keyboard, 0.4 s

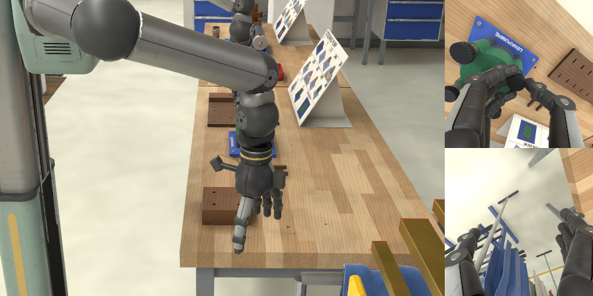R 69 614 995, 1 100 2, 44 -3 90, 122, tips 0 -71 144, 23 69 147, 0 69 147, -23 69 147. L 65 660 1858, 0 100 0, -48 0 88, 22, tips 0 17 144, 23 -9 144, 0 -22 147, -23 -9 144. Base. Camera 806, 1 41 91, 100 -1 0

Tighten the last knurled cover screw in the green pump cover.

L> s1 e44 x15 thumb 0 3 2 index 0 -1 0 middle 0 -1 1 ring 0 -1 1
